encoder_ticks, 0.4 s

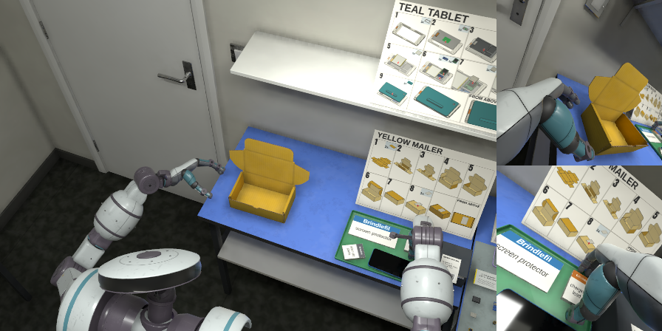R joints 78 80 -39 92 74 -57 14, 749 -632 830, 0 0 -100, 100 -6 0, 86, tips 21 4 153, 30 111 154, 6 111 154. L joints 59 39 -15 112 74 -52 51, 755 123 870, 0 -91 -42, -100 0 0, 100, tips 21 2 153, 30 -118 155, 6 -118 154. Torso joints 282. Base. Camera -277 -493 2487, 56 25 -79, 34 -94 -6
2933,2956,1607,3098,2889,1395,2210,86,21,4,153,30,111,154,6,111,154,2718,2488,1874,3327,2889,1451,2626,100,21,2,153,30,-118,155,6,-118,154,282,0,0,2048

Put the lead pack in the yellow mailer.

2927,2958,1606,3100,2889,1401,2212,86,21,4,153,30,112,155,6,111,154,2719,2488,1874,3326,2888,1451,2625,99,21,2,153,30,-118,155,6,-118,154,282,0,0,2048
